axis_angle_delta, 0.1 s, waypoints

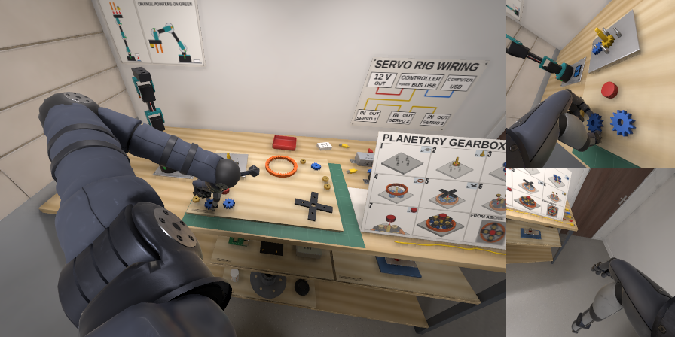R 388 -434 268, 0 0 -100, 100 0 0, 96, tips 15 -12 123, 21 106 124, 4 106 125, -13 107 122, -28 104 102. L 266 507 25, -21 2 -98, -12 -99 0, 19, tips 15 -23 124, 15 -69 125, 7 -44 72, -10 -40 64, -21 -40 58. Base. Head 52 40. Camera 103 67 545, 47 60 -64, 79 -62 0

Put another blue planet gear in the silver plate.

right position: 0.0 -0.1 0.0
left position: 0.0 0.0 0.2; gripper: 0.4; thumb: 0.2 -2.3 -0.6; index: 0.3 2.2 -0.6; middle: 0.0 0.0 -0.3; ring: 0.0 0.0 -0.3; little: 0.1 0.0 -0.2
base: 0.0 0.0 0.0
